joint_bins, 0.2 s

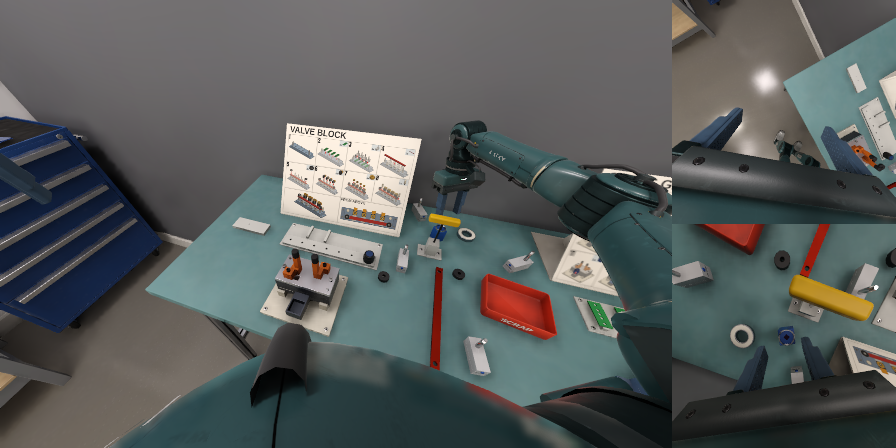R joints 76 45 -76 54 -99 99 3, 531 -420 965, -21 -2 -98, -8 100 0, 48. L joints -3 118 16 111 -69 81 -133, 403 400 1210, 24 8 -97, 34 -94 0, 110. Torso joints 467. Base. Head -10 45. Camera 109 -14 1397, 70 -12 -71, -17 -98 0

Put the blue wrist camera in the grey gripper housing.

122 126 127 125 127 121 126 111 128 128 128 128 128 128 128 255 128 128 128 128 128 128
